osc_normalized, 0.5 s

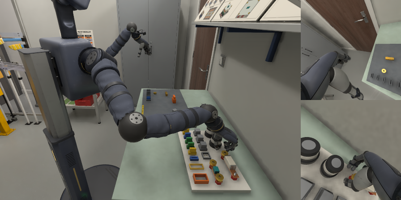R 359 -698 53, 0 0 -100, 69 -73 0, 28, tips 16 25 124, 24 69 126, 6 69 125, -10 40 66, -21 39 59. L 617 70 338, 0 0 -100, -100 0 0, 96, tips 15 12 123, 21 -106 124, 4 -106 125, -13 -107 122, -28 -104 102. Base. Camera -260 -823 572, 65 61 -45, 69 -73 0

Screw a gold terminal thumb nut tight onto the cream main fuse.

[-0.106, -0.142, 0.005, 0.006, 0.005, 0.123, 0.41, -0.009, -0.010, 0.003, 0.000, 0.000, 0.000, 0.000, 0.000, 0.000, 0.000, 0.000, 0.000, 0.000, 0.000, 0.000, 0.002, -0.003, 0.001, 0.000, 0.000, 0.000, -1.00, 0.000, 0.000, 0.000, 0.000, 0.000, 0.000, 0.000, 0.000, 0.000, 0.000, 0.000, 0.000, 0.000, 0.000, 0.000, 0.001, 0.000, 0.001]
